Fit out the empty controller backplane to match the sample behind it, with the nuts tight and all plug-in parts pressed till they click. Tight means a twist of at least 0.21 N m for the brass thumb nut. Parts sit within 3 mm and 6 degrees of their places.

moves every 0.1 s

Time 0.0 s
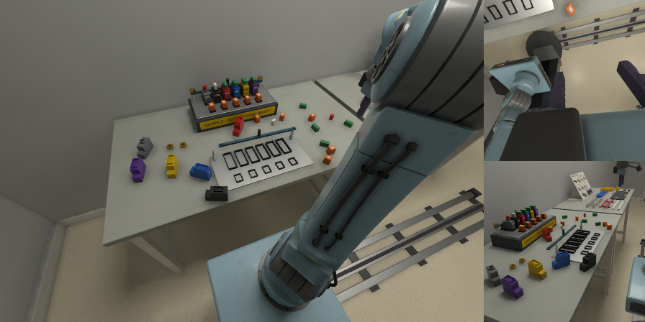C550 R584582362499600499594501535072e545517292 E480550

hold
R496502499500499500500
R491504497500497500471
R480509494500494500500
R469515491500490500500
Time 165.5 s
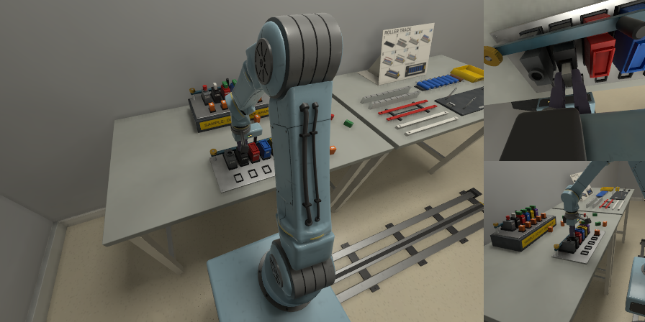C550 R498633377500600499594500535011e518527321 E480550

hold
hold
R500500500
R500501500500500500511
hold
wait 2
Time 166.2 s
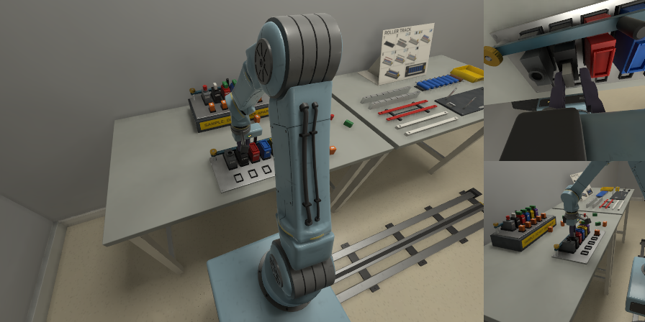C550 R498634377500600499594500535022e518527321 E480550

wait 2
R498500500
R496499499
R497494499
R499486499
R505474501500499500500
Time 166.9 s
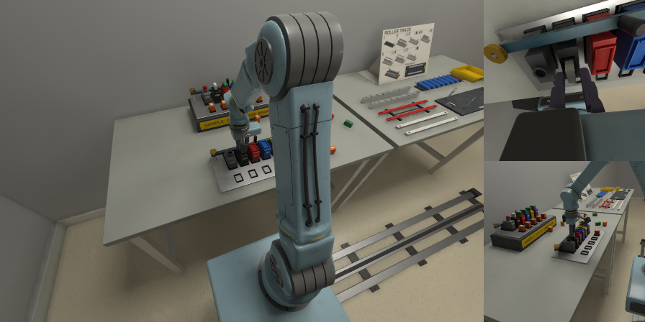C550 R497632377500600499594500535022e518526319 E480550

R514468503500497500500
R533479507500492500500
R551497511500487500509
R561506514500485500500
R562506513500484500500
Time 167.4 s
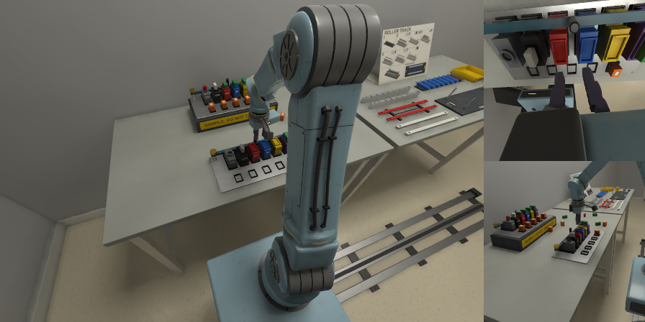C550 R517623381500600499586500550030e527524316 E480550

R561506514500484499500
R560506514500485499500
R561506514500485500500
R562507513500484500500
R561507513500484499500
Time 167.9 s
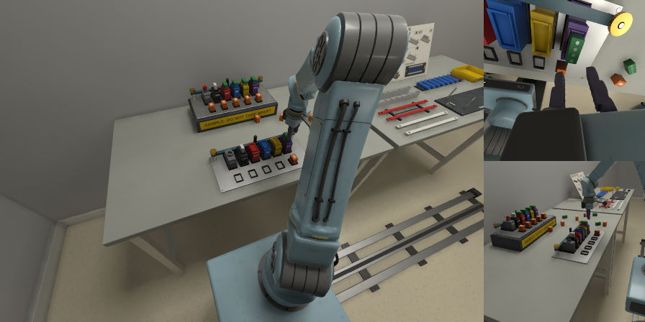C550 R550627388500600499568501573031e541528323 E480550

R561506513500484499500
R561506513501485500500
R560506513501485500500
R558509513500485500500
R550512512500487500500
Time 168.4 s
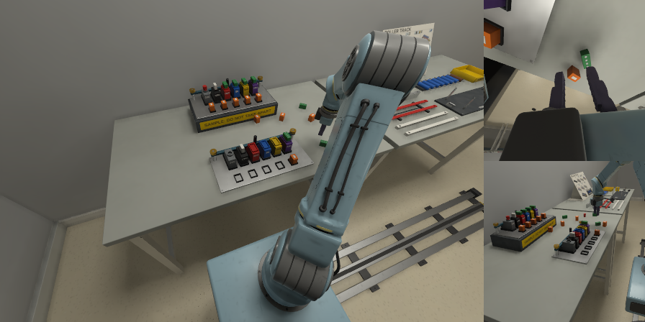C550 R582630395500600500544501590031e559536330 E480550

R535522508500491499500
R518530504500495499500
R506528502
R502519500
R500509499
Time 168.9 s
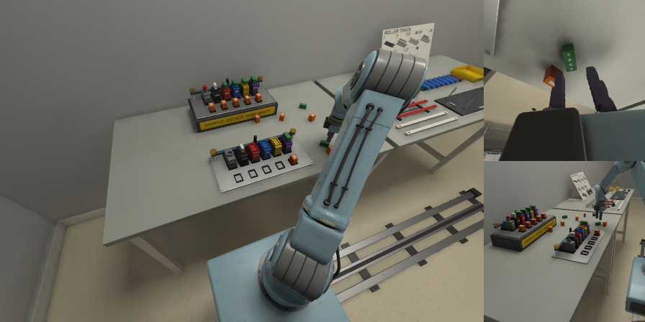C550 R593643398500600499535501593031e567544336 E480550

hold
hold
hold
hold
R499503500
R497507501501501501500
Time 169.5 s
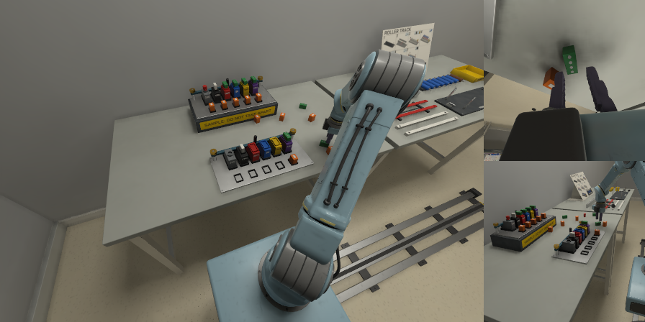C550 R592644398500600500536500593031e567544337 E480550

R496512501
R496514501
R497512502
R499508503
R501504502
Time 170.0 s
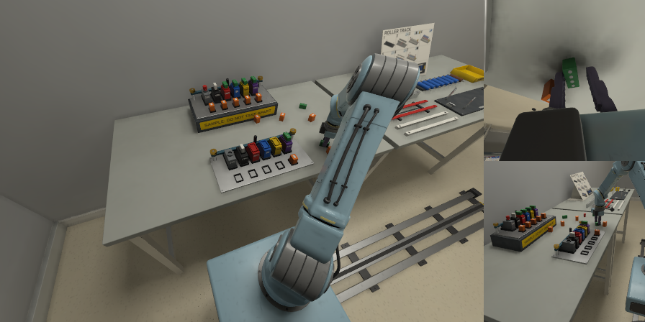C550 R591650399500600500537500593031e568547339 E480550

hold
hold
R500500500500500500469
hold
hold
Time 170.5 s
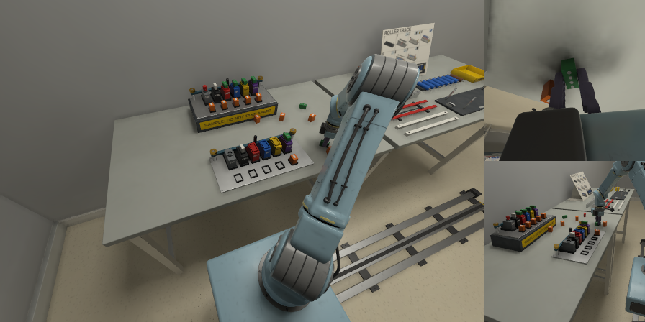C550 R591650399500600500537500593018e568547339 E480550

hold
hold
hold
hold
hold
R498494499500501500500
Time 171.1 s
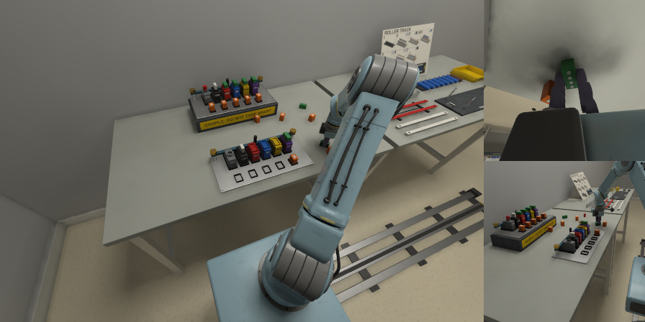C550 R591650399500600500537500593017e568547339 E480550

R495488499500502500500
R486480498500506500500
R476476496500510500500
R463472494500515500500
R455472493500519500500
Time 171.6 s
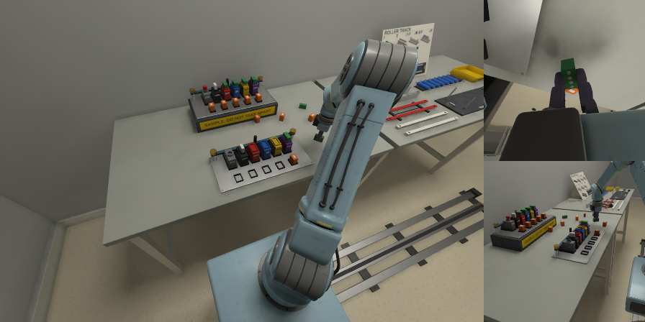C550 R578638397500600501553499585017e560539335 E480550

R450471493500520500500
R449471492500520501500
R450472492499521501500
R451472492499521501500
R450472493500520500500
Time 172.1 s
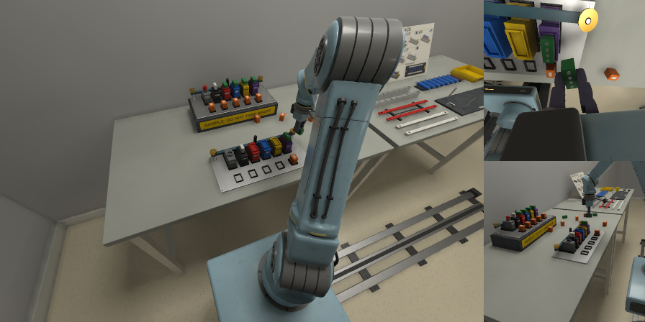C550 R554624393500600500579500561017e542529325 E480550

R452475493500519500500
R456488493499518501500
R463503494499515501500
R478519497500509500500
R490529499500504500500
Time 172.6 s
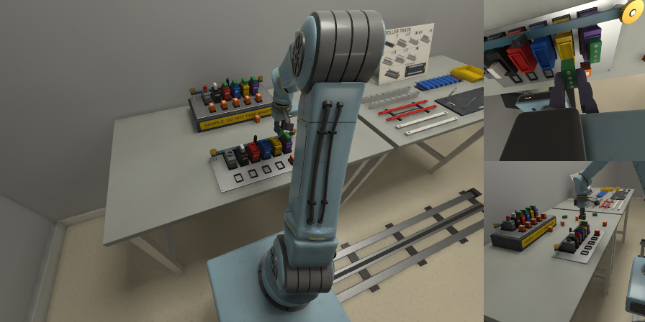C550 R533623390500600500594500535017e531526321 E480550

R497526500
R499518500
R500508500
hold
hold
hold
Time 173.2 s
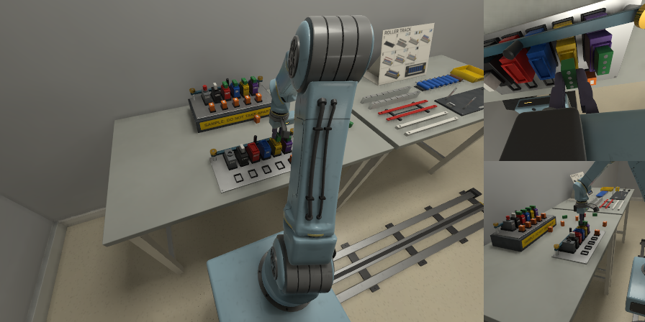C550 R532630390500600500594500535017e531528325 E480550

hold
R500503500
R500507501499500500500
R500510501
R500510500
R500511499
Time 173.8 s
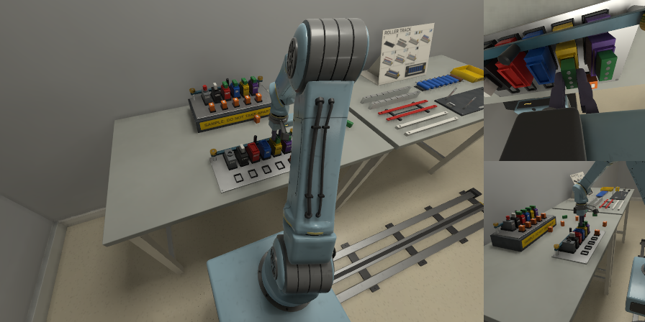C550 R532633390500600499594500535017e531529327 E480550

R500512500
R500511500
hold
hold
R500502500
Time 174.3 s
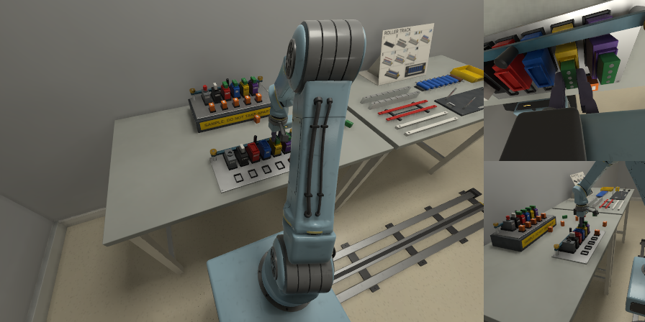C550 R532634390500600500594500535017e531530328 E480550

R500498500
hold
R500498500
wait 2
R500500500
R500501499500500500511
hold
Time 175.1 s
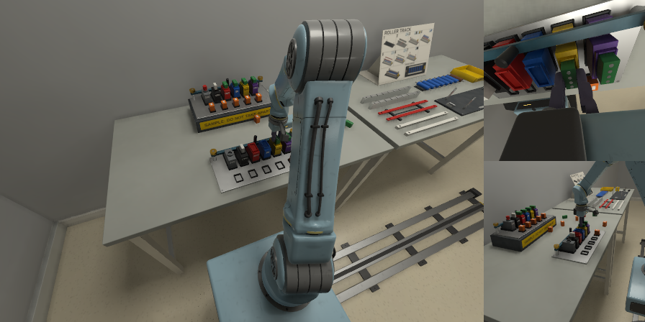C550 R532634390500600499594501535017e531530328 E480550

R500501500
hold
hold
hold
R498500499
R496499498
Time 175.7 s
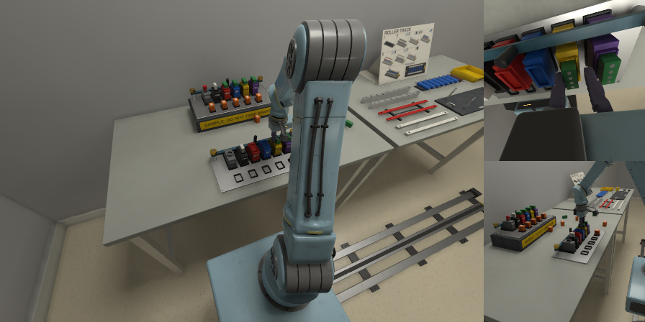C550 R532634390500600499594501535028e531530328 E480550

R496493499
R500485500500501500500
R507476500500506500500
R516473500500513500500
R533485502500526500500
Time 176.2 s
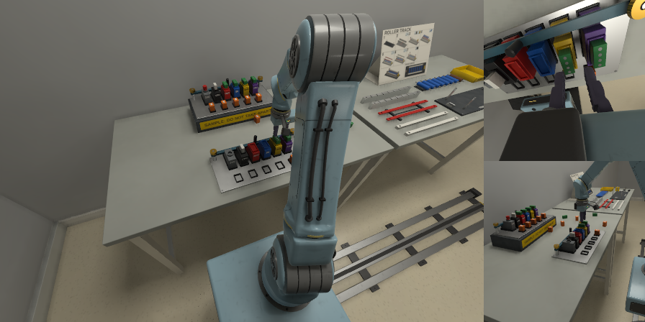C550 R533627389500600499596500529028e531527323 E480550

R550502503500538500507
R558512503500545500500
R559513502501547500500
R559513502501547500500
R559513503500546500500
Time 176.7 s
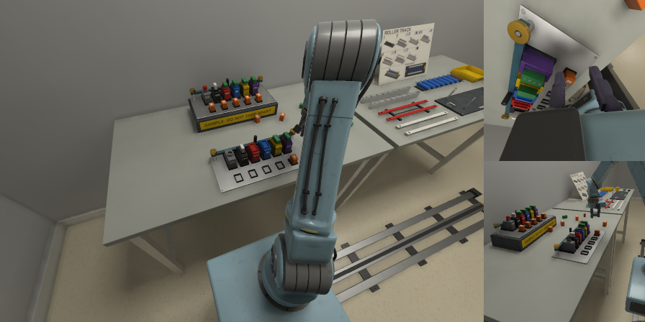C550 R561629391500600500589500455035e538531329 E480550

R558512503500545500500
R556512502501543500500
R548513501501537500500
R537515502500528500500
R521516501500517499500
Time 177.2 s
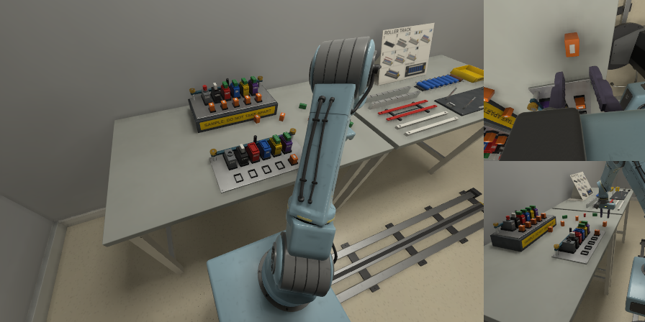C550 R591637392500600500528501404035e547540340 E480550

R509514501500507499500
R502508500500502500500
R501503500
hold
hold
hold
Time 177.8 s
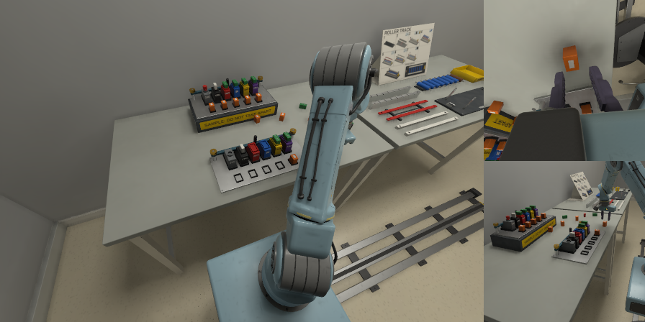C550 R594641392500600500521500402035e548543343 E480550

R500504500
R500510501
R502516502
R503519501
R503517499500499500500
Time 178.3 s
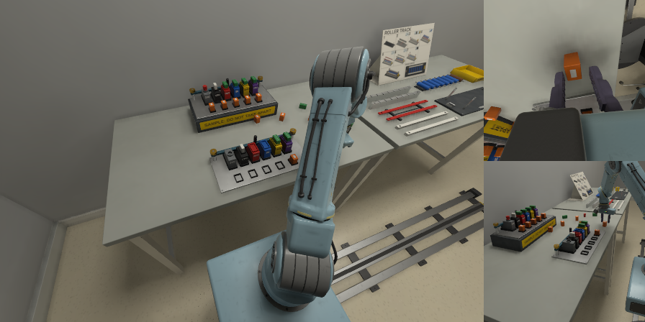C550 R594647393500600500521500402035e549546345 E480550

R501511498
R501505498
R500502500
hold
R500500500500500500465
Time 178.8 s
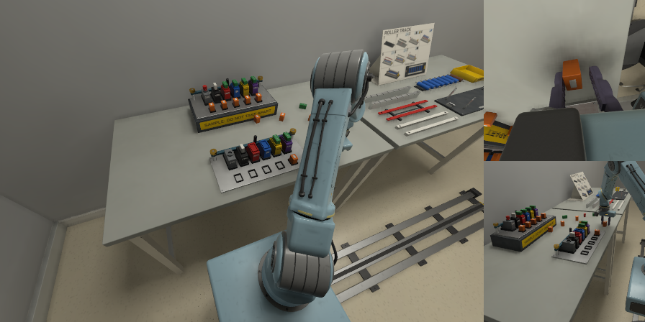C550 R595650392500600500522500402035e550547346 E480550

hold
hold
hold
hold
hold
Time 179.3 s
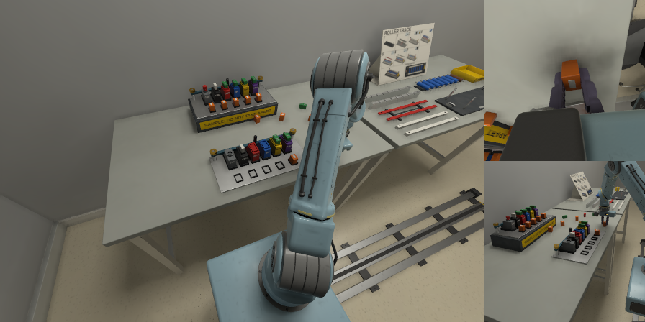C550 R595650392500600500522500402021e550547346 E480550

hold
hold
R498494499500498500500
R494488498500495500500
R483484494500487499500
R472484489499478499500
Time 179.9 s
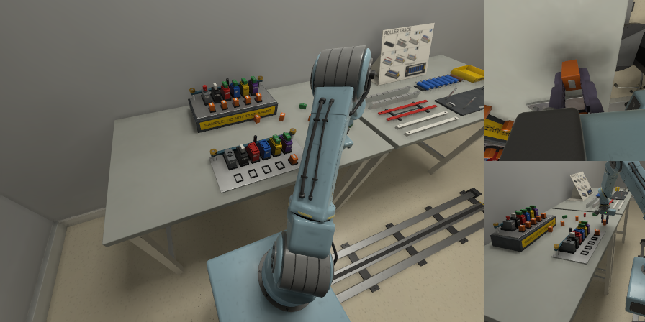C550 R593646391500600500528500404021e548543343 E480550

R459484484499467500500
R451486481499460500500
R445486479500455500500
R445487478500455500500
R446487478499455500500
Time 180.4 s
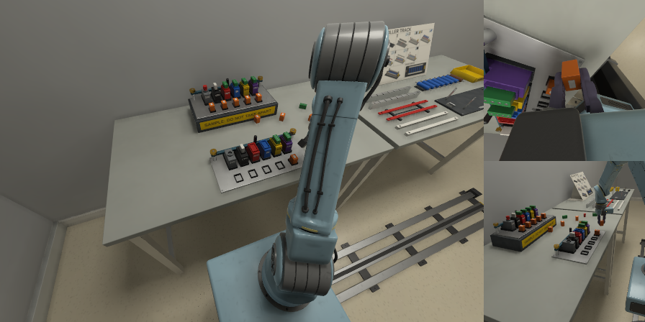C550 R565638381500600501588500452021e540530327 E480550

R445488478499455500500
R447491479499457500500
R452496481500460500500
R461509485500468500500
R475521490500480500500
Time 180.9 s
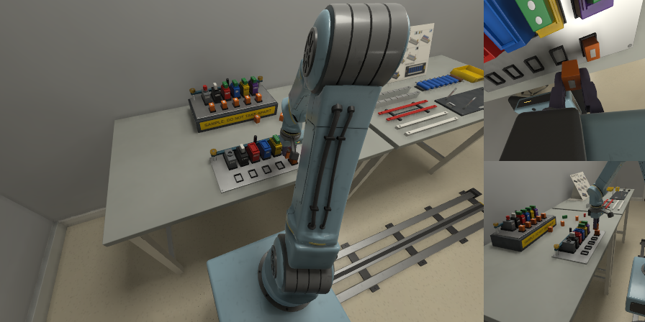C550 R539635370501600500597499525021e533523316 E480550

R487524496499489501500
R495518498
R500509499
R500503500
hold
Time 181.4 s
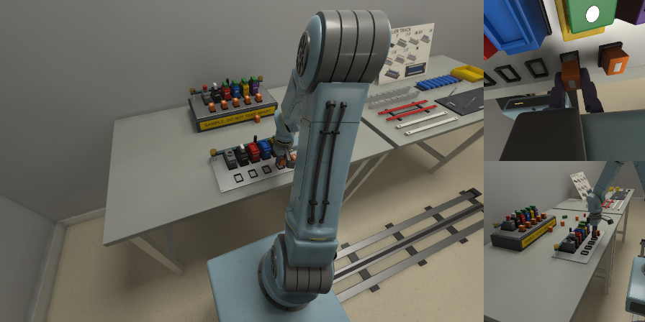C550 R535643369500600500594500535021e533526321 E480550

hold
hold
R501503500
R501506500
R501508500
R500508500
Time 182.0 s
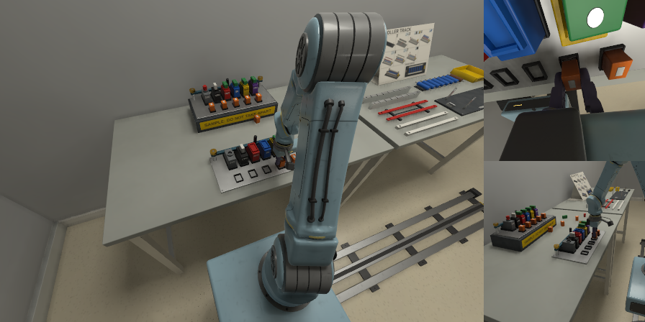C550 R536646369500600500594500534021e533527323 E480550

R500508500
R500509500
R500511500
R500512500
R500510500
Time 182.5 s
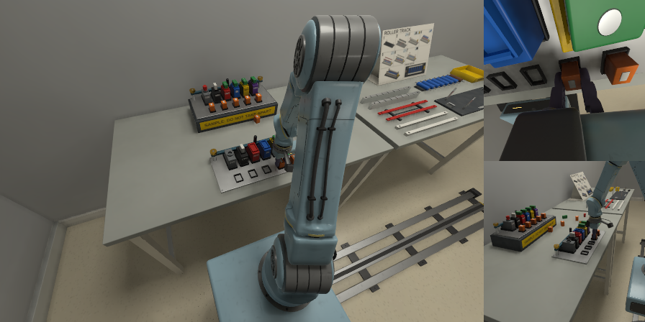C550 R536648369500600500594500534021e533528325 E480550

hold
hold
R500504500
R500499500
R500497500500500500500
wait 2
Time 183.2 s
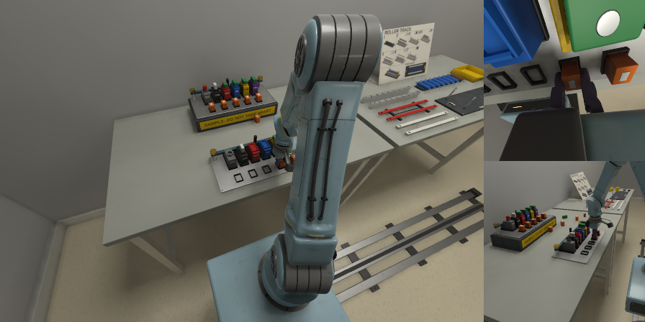C550 R536647368500600500594500534021e533528324 E480550

R500499500
R500500500500500500511
hold
R500501500
hold
hold
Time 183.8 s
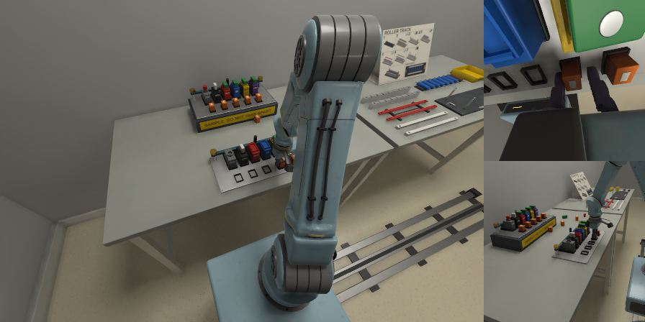C550 R536648369500600500594500534032e533528324 E480550

hold
R498500499
R496499499
R497494499
R499487499
R500474499
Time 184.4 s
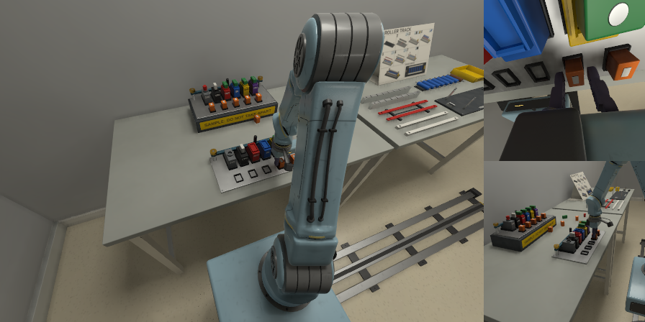C550 R534645368500600500594500534032e532526322 E480550

R500463500
R500457500
R500456502500501500500
R502464516500504500500
R505478531500509500503
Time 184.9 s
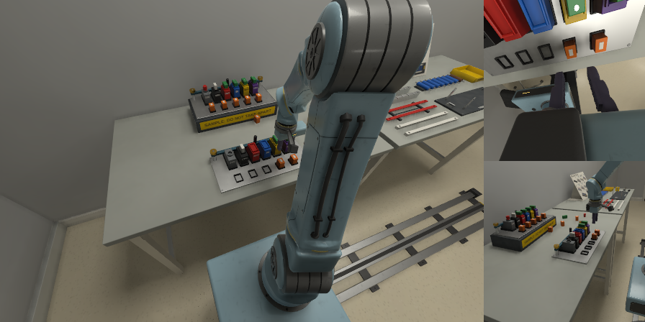C550 R535623371500600501595500532032e532520308 E480550

R507496546499513500500
R508507554500515500500
R509514558500516500500
R509515557500516500500
R509515556501516500500
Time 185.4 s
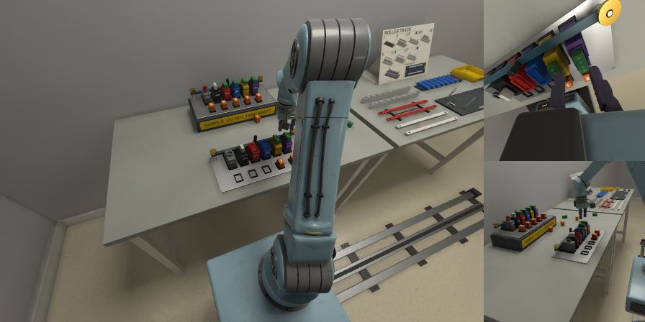C550 R539626399500600499600500505035e532531330 E480550

R509515557501516500500
R509514557501516500500
R509514557501516500500
R509514555501516500500
R508513550501515500500
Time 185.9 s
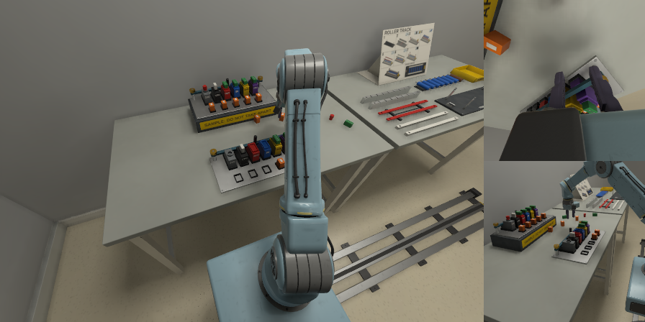C550 R543633426501600500598499478035e532553354 E480550

R508512545501513500500
R507511540501511500500
R505511530501508500500
R502512518501505500500
R501509509500503500500
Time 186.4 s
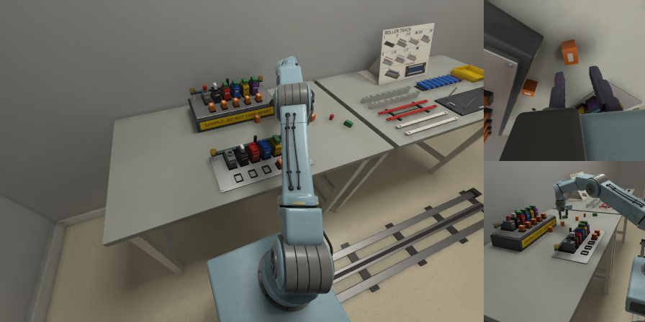C550 R547640447501600500591499458035e535575367 E480550

hold
R501501501
hold
hold
hold
hold
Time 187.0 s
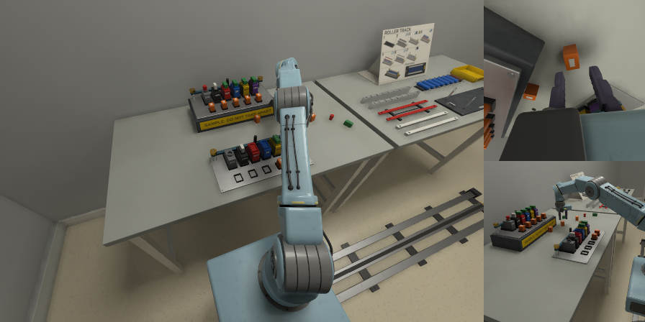C550 R547641448501600500590499457035e535577368 E480550

R500504501500500501500
R501509502
R502516504
R501519504
R502517502
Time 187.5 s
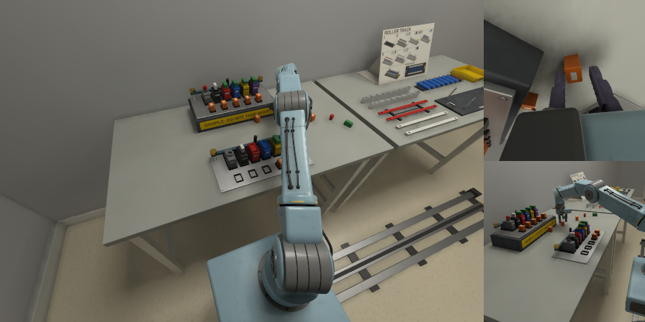C550 R548647450500600500590500457035e536582370 E480550

R502511500
R502504500
R500502500
hold
R500500500500500500465
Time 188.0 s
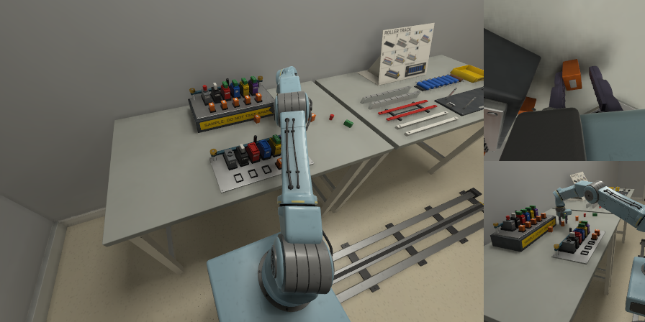C550 R548650450500600500590500457034e537583370 E480550

hold
R500500500
hold
hold
hold
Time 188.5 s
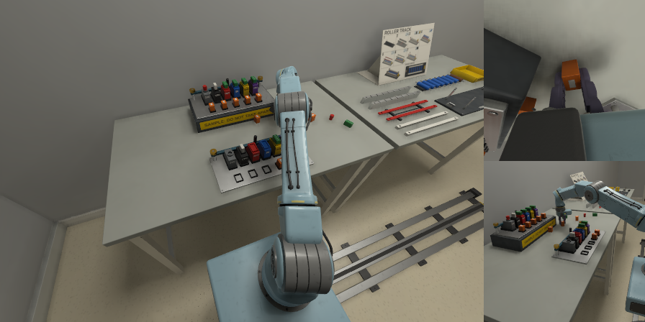C550 R548650450500600500590500457021e537583370 E480550

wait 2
R500493500
R500484499
R499471496
R497464492500498500500
R494465482500495500500
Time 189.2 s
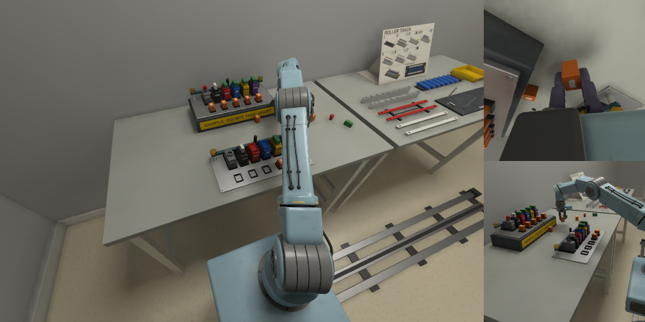C550 R548639448500600500591500458021e536576368 E480550

R492472471500492500500
R489479464500490500500
R488486459500489500500
R486491456499489500500
R485491450499487500500
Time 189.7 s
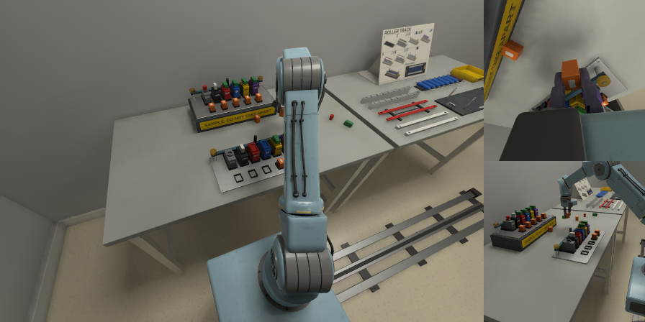C550 R542629429500600501597501475021e531550352 E480550

R483491445499485500500
R482491441500485499500
R481491440500484499500
R482490441499484500500
R482490442499484500500
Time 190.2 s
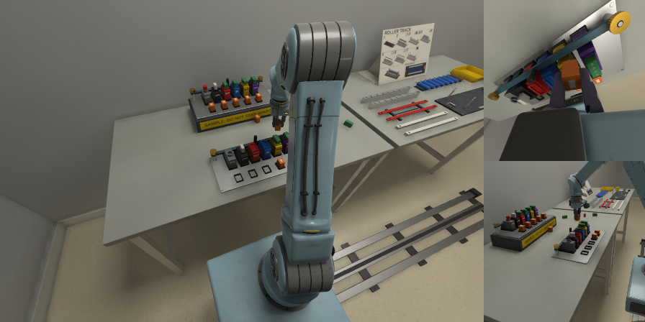C550 R533624401500600501600500501021e529530327 E480550

R482491442499485500500
R482491442499485500500
R483498446499486500500
R486508455500488500500
R490521469500491500500
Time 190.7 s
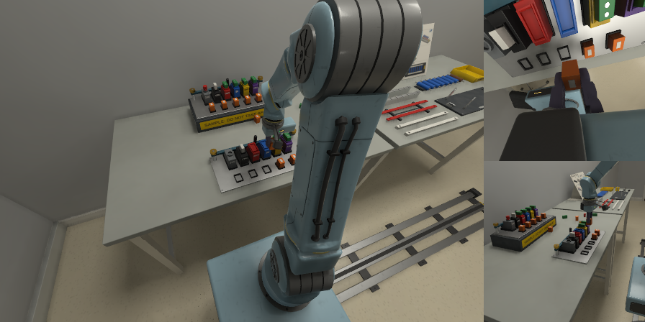C550 R523622368500600501595500530021e528519304 E480550

R495531483499495500500
R498539494499498500500
R499539498
R500530500
R500521501
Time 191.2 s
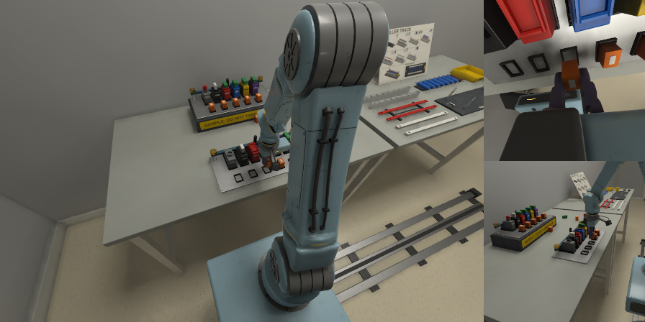C550 R522639363500600500594500535021e527523315 E480550

R500511500
hold
hold
hold
hold
R500503501
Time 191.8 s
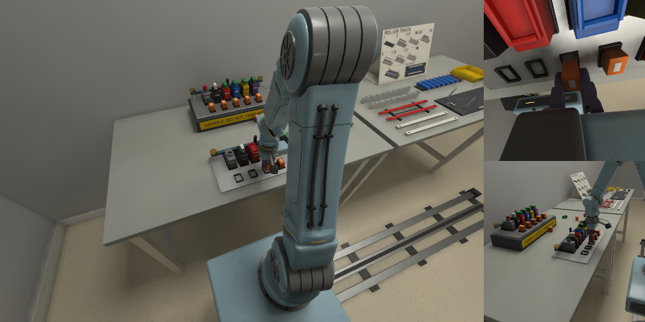C550 R522643363500600500594500534021e526524317 E480550

R500506501499499499500
R500508501
R500508500
R501508499
R500510501
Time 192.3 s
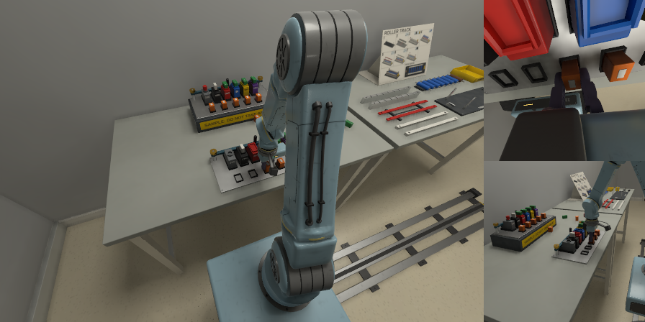C550 R522646364501600500594499535021e526526321 E480550

R500511501
R500513501
hold
hold
R500504501
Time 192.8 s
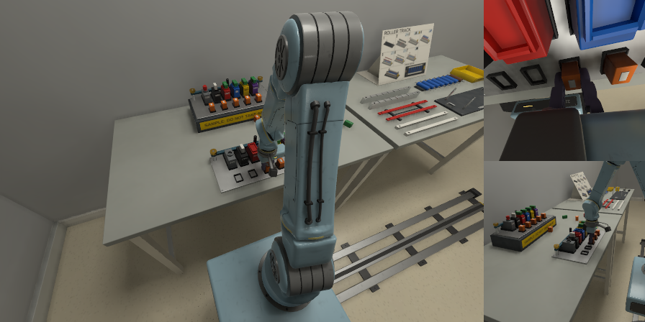C550 R522648364501600500594499535021e525526322 E480550

R500499501
R500498500
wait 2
R500500500
R500501500500500500511
hold
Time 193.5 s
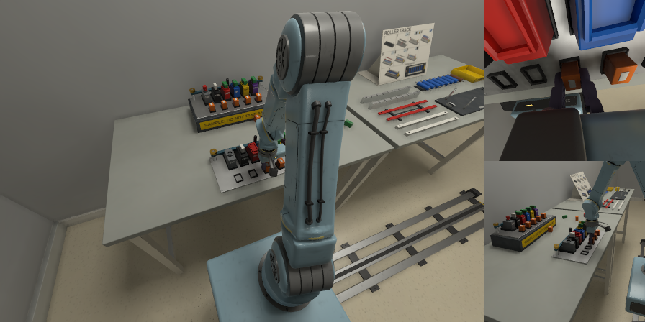C550 R522647363500600499594500535021e526526321 E480550

hold
R500501501
hold
hold
hold
R498500499
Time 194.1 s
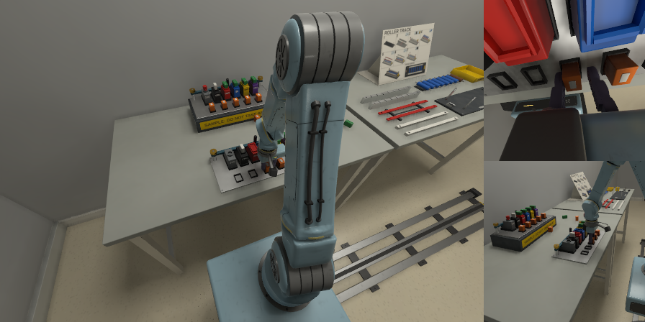C550 R522648364500600499594500535032e526527322 E480550

R496499498
R497494498
R499486499
R500473500
R500462501
